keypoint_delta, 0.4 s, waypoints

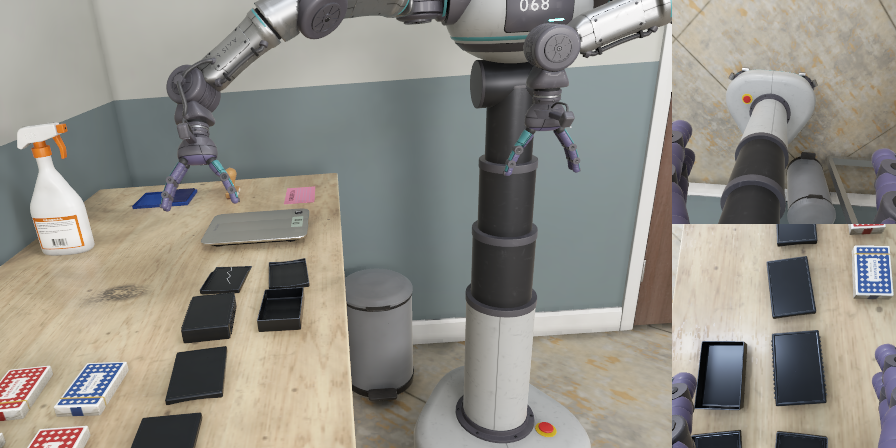R -212 235 716, 5 83 -56, -100 0 -9, 83, tips 0 -50 96, 8 49 97, -8 49 97. L 293 234 765, 0 100 0, -100 0 -2, 83, tips 0 50 96, 8 -49 97, -8 -49 97. Camera 430, -3 37 93, 100 7 0

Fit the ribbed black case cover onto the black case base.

R499581500501500500501500500 L500582499
